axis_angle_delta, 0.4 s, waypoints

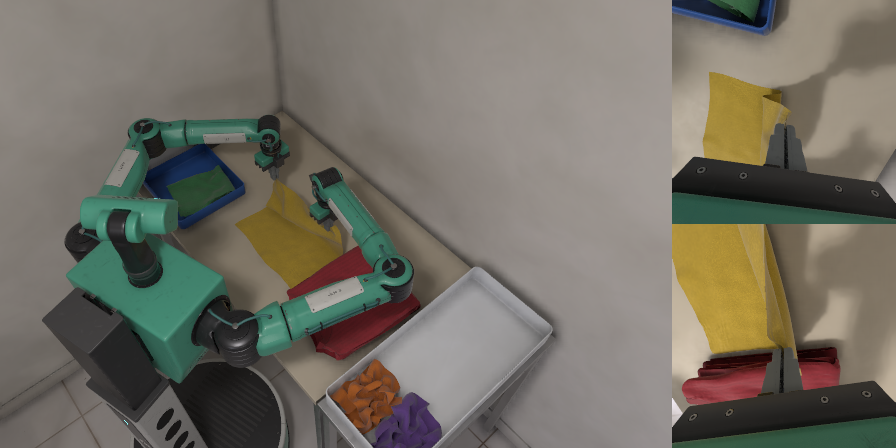R 596 -157 148, 0 0 -100, 95 -30 0, 2. L 675 112 157, 0 1 -100, 96 -26 0, 2. Base. Camera -299 -758 1543, 52 33 -79, 54 -84 0

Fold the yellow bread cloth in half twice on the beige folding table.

right position: 0.3 -0.1 0.0; rotation: -0.30 -0.93 0.22 0.1; gripper: 0.5
left position: 0.3 -0.2 0.0; rotation: 0.53 -0.22 -0.82 0.3; gripper: 0.0
base: 0.0 0.0 0.0
